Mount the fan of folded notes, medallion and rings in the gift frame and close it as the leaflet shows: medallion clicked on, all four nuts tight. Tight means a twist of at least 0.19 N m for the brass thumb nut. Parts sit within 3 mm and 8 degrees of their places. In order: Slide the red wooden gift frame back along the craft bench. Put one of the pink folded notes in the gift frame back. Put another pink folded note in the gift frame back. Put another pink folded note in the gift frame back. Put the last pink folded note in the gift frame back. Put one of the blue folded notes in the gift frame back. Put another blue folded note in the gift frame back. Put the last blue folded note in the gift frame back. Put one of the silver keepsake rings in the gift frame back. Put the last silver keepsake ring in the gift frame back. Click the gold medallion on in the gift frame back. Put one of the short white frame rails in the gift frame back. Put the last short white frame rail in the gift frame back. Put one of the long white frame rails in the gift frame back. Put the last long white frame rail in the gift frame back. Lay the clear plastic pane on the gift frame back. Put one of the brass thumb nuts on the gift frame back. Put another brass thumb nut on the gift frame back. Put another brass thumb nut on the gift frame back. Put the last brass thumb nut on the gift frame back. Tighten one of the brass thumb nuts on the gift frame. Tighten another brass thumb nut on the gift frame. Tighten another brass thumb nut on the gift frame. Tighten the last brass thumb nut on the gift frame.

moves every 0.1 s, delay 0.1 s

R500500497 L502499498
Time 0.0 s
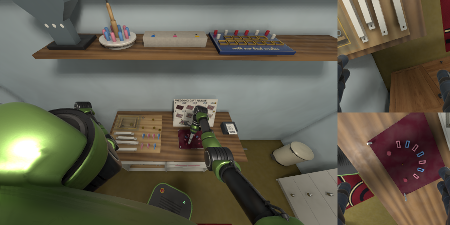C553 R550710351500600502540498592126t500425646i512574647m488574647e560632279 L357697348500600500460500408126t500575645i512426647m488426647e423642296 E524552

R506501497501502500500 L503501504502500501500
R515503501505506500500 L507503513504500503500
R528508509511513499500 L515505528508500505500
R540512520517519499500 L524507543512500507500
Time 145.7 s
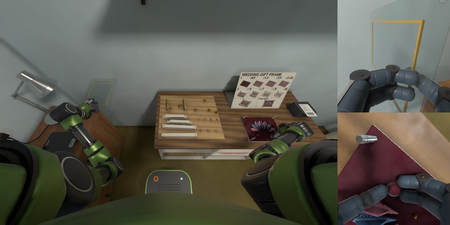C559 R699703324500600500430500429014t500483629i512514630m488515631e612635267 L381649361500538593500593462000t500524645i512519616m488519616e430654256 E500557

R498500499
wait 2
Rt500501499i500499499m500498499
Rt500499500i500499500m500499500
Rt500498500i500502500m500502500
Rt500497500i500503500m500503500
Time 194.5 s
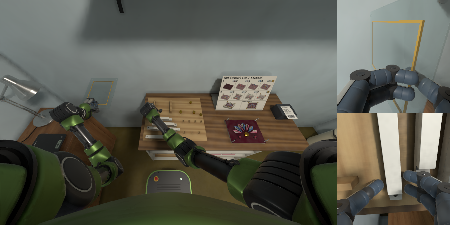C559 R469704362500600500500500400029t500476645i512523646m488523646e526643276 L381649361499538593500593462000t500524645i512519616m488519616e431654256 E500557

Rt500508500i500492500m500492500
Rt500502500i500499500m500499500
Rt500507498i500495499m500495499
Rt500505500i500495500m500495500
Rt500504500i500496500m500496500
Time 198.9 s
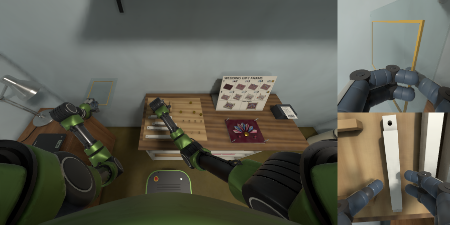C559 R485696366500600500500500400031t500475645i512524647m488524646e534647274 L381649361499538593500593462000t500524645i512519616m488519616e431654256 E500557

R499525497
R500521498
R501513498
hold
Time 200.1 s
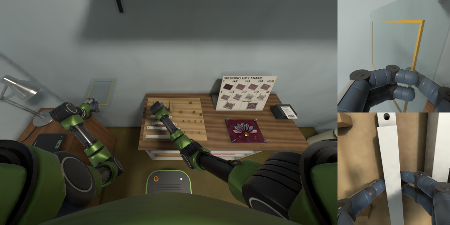C559 R484705365500600500499500400021t500480645i512518646m488518646e533647274 L381649361499538593500593462000t500524645i512519616m488519616e431654256 E500557

Rt500514495i500489497m500489497
Rt500514495i500488496m500488496
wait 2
R501498499
R501488499
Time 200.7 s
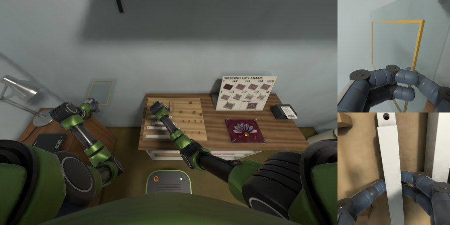C559 R484705365500600500499500400017t500483644i512516646m488516646e533647274 L381649361499538593500593462000t500524645i512519616m488519616e431654256 E500557

R501475499
R505463498
R512459497500501500500
R530465494500504500500
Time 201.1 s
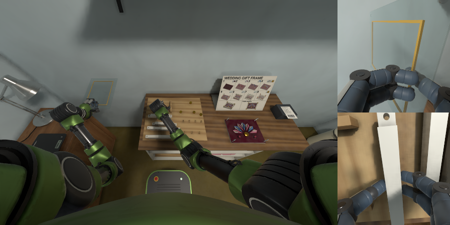C559 R485696365500600500499500400017t500483644i512516646m488516646e534647273 L381649361499538593500593462000t500524645i512519616m488519616e431654256 E500557

R548475491500507500500
R566487489500511500500
R576494488499513499500
R581499487499515499500
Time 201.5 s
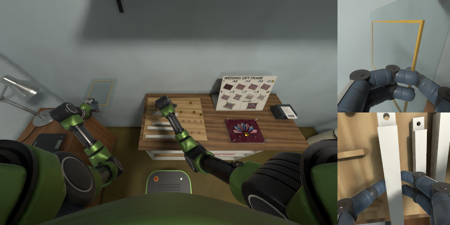C559 R502688363500600501490500401017t500483644i512516646m488516646e543651267 L381649361499538593500593462000t500524645i512519616m488519616e431654256 E500557

R582500487499516500500
R582501486499518500500
R581500486500519499500
R581501486500521499500
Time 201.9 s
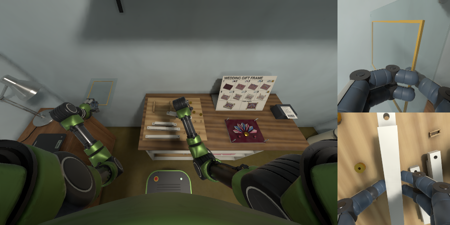C558 R530687359499600499470499404017t500483644i512516646m488516646e552655259 L381649361499538593500593462000t500524645i512519616m488519616e431654257 E500557

R582501486499522499500
R582501487499522500500
R582500487499523500500
R582501487500523499500
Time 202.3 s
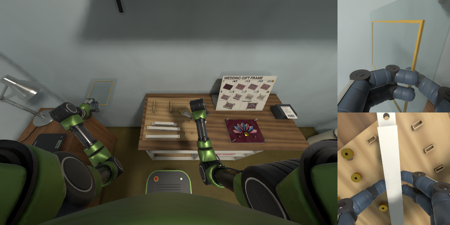C558 R558687355499600499447498415017t500483644i512516646m488516646e557656255 L381649361499538593500593462000t500524645i512519616m488519616e431654257 E500557

R582501487500523499500
R582501487500523499500
R582500487499524500500
R583500487499524500500
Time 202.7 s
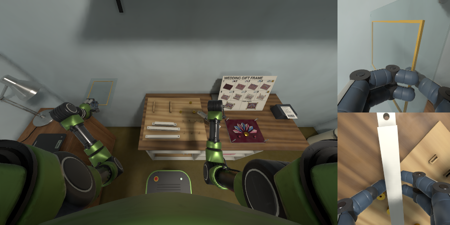C558 R586687350498600499426498433017t500483644i512516646m488516646e561656255 L381649361499538593500593462000t500524645i512519616m488519616e431654257 E500557

R583500487499523499500
R583501487500523499500
R582500487500522499500
R582500487500521500500
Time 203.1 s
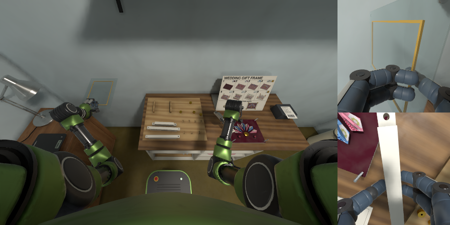C559 R615688346497600499410497456017t500483644i512516646m488516646e569654261 L381649361499538593500593462000t500524645i512519616m488519616e431654257 E500557

R582500487500520500500
R582500487500519499500
R582500487500518499500t500512496
R582499487500517499500
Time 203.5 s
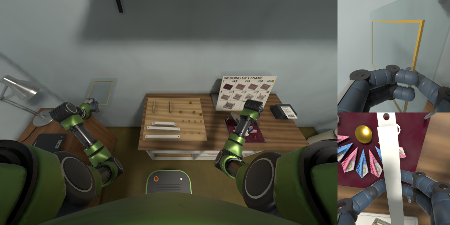C559 R643688342496600499402496479017t500483644i512516646m488516646e581649268 L381649361499538593500593462000t500524645i512519616m488519616e430654257 E500557

R582499487500515499500
R578499487500513499500
R571500488500510499500
R554504491
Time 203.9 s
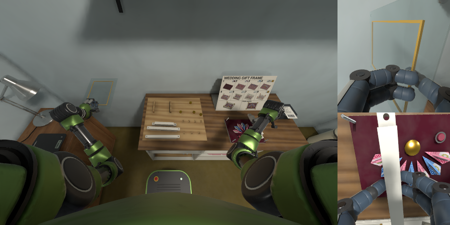C559 R671688338496600499400496497017t500482645i512516646m488516646e596641275 L381649361499538593500593462000t500524645i512519616m488519616e430654256 E500557

R535507494500503499500
R517507497
hold
hold
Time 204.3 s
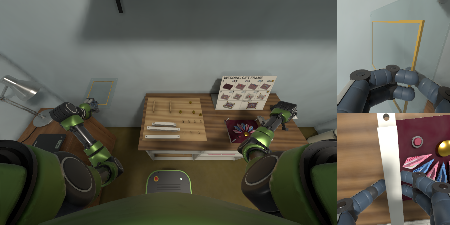C559 R683690336496600499400496501017t500482645i512516646m488516646e602636277 L381649361499538593500593462000t500524645i512519616m488519616e430654256 E500557

hold
hold
R498506499501500500500
R497513498
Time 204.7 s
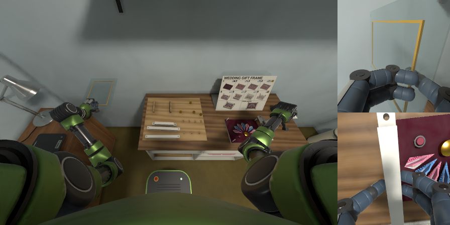C559 R683690336497600499400497501017t500482645i512516646m488516646e602636277 L381649361499538593500593462000t500524645i512519616m488519616e430654256 E500557

R497519498502500500500
R499520498
R500521498
R500520498
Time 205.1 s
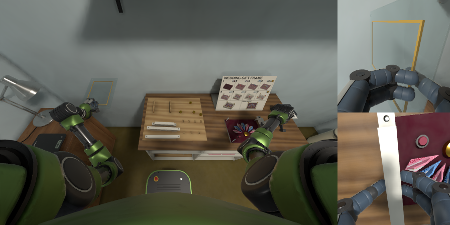C558 R683697337497600501400497500017t500482645i512516646m488516646e602637277 L381649361499538593500593462000t500524645i512519616m488519616e430654257 E500557

R500517498
R499513498
R500508498
hold
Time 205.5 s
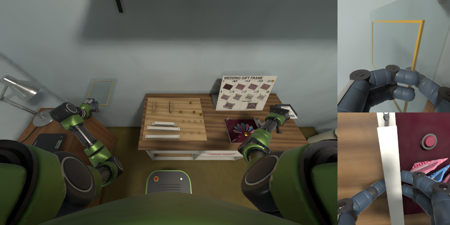C559 R683703336497600501400497500017t500482645i512516646m488516646e602636277 L381649361499538593500593462000t500524645i512519616m488519616e430654256 E500557

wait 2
R499500498500500500500t500509497i500491497m500491497
Rt500503499i500497499m500497499
Rt500499500i500501500m500501500
Rt500498500i500502500m500502500
Rt500497500i500503500m500503500
